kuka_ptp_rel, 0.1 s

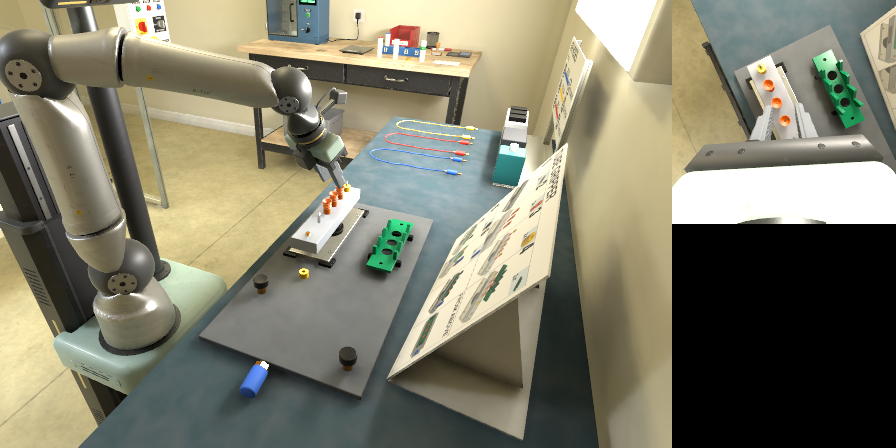R joints -46 -9 -14 112 18 54 135, 371 273 151, 18 45 -87, 93 -35 0, 31. Torso joints 318. Camera 662 -438 529, -31 78 -54, 92 38 2

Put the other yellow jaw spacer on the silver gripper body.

PTP_REL {A1 1.29, A2 -1.46, A3 -1.59, A4 1.39, A5 0.11, A6 0.91, A7 -2.56}
